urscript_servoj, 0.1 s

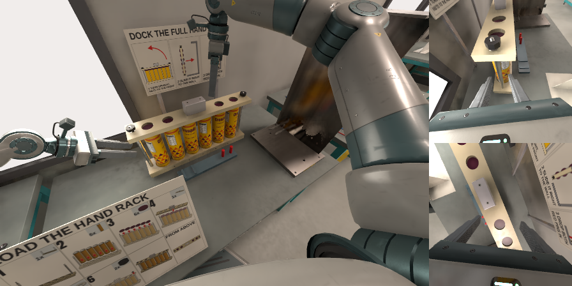R joints 111 24 -97 72 -69 92 -28, 703 -126 347, 1 10 -99, 97 -24 -2, 114. L joints 99 72 -111 121 -74 32 -26, 564 237 184, 34 -67 -66, -89 -46 0, 46. Torso joints 700. Base. Camera 135 -15 625, 66 -14 -73, -21 -98 0
servoj([1.9311, 0.4124, -1.6895, 1.2573, -1.2068, 1.6139, -0.4818]) # right
rq_move(28) # right
servoj([1.7269, 1.2560, -1.9334, 2.1177, -1.3002, 0.5500, -0.4536]) # left
rq_move(164) # left
set_torso([0.700])
set_base([0.000, 0.000, 0.0000])

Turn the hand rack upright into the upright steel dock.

servoj([1.8975, 0.3465, -1.6402, 1.1708, -1.1805, 1.6954, -1.0504]) # right
servoj([1.7293, 1.2556, -1.9331, 2.1180, -1.3011, 0.5509, -0.4518]) # left
set_torso([0.699])
